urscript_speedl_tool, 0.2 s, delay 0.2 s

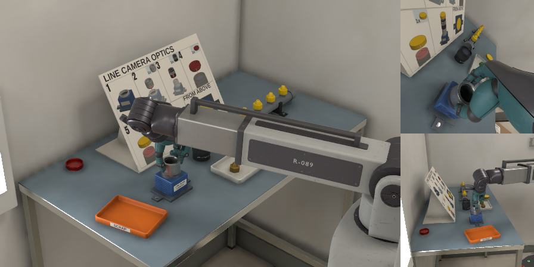R -70 988 1520, -1 100 1, 67 0 74, 43, tips 15 16 122, 24 74 123, 7 74 123, -8 29 65, -16 31 57. Camera 1079, 0 51 86, 100 -1 0

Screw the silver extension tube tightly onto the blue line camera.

speedl(in_tool([-0.002, 0.000, 0.000, 0.03, 0.01, 0.22]), a=5)
rq_move(177)
set_thumb([0.000, 0.000, 0.000])
set_index([0.000, 0.000, 0.000])
set_middle([0.000, 0.000, 0.000])
set_ring([0.000, 0.000, 0.000])
set_little([0.000, 0.000, 0.000])
